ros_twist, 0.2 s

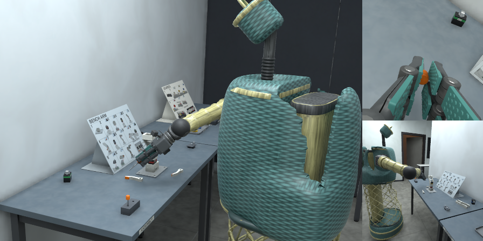R 631 -13 129, 51 58 -64, 75 -66 0, 11. Base. Camera -512 1289 764, 56 -79 -25, -81 -59 3

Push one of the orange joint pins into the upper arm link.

twist: {linear: {x: 0.005, y: -0.119, z: -0.001}, angular: {x: 0.40, y: -0.39, z: -0.47}}
gripper: {position: 0.000}
cmd_vel: {linear: {x: 0.000, y: 0.000}, angular: {z: 0.00}}
